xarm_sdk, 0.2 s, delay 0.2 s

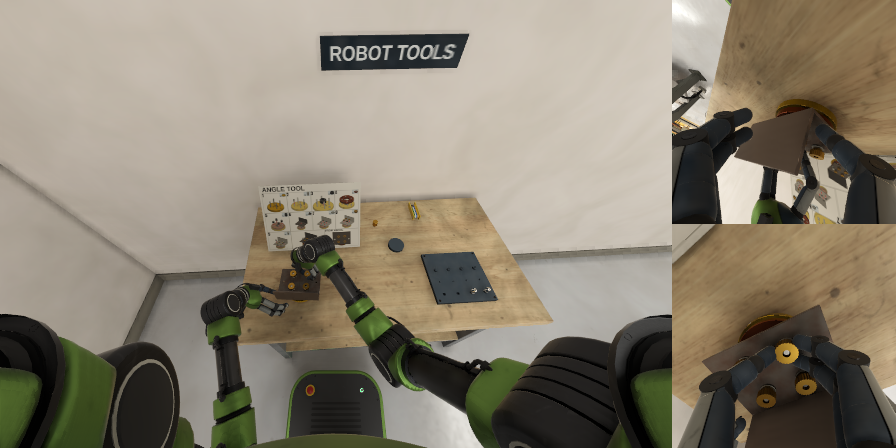R 503 118 71, -1 0 -100, -38 -92 1, 15, tips 0 -16 145, 12 18 146, -12 16 146. L 393 210 86, 17 -61 -77, 76 58 -29, 69, tips 0 44 145, 12 -42 146, -12 -42 146. Base. Head 0 52. Camera 108 2 887, 62 0 -78, 0 -100 0
right.set_servo_cartesian([503.3, 118.1, 71.4, 179.5, 0.5, -22.6])
right.set_gripper_position(103)
right.move_thumb(0.0, -15.7, 144.6)
right.move_index(11.5, 17.9, 146.0)
right.move_middle(-11.5, 15.5, 145.7)
left.set_servo_cartesian([392.7, 210.4, 86.5, -159.4, 34.2, 139.5])
left.set_gripper_position(466)
left.move_thumb(0.0, 43.9, 145.4)
left.move_index(11.5, -42.3, 146.5)
left.move_middle(-11.5, -42.3, 146.5)
base.move(0.0, 0.0, 0.0)
head.move(0.0, 51.6)

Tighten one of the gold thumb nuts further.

right.set_servo_cartesian([504.6, 117.1, 71.6, 179.9, 0.1, -37.0])
right.set_gripper_position(3)
right.move_thumb(0.0, 1.4, 136.9)
right.move_index(11.5, 4.6, 141.2)
right.move_middle(-11.5, 3.2, 140.9)
left.set_servo_cartesian([393.0, 210.0, 86.5, -159.5, 34.2, 139.5])
left.set_gripper_position(467)
left.move_thumb(0.0, 43.2, 145.5)
left.move_index(11.5, -42.7, 146.5)
left.move_middle(-11.5, -42.7, 146.5)
base.move(0.0, -0.2, 0.0)
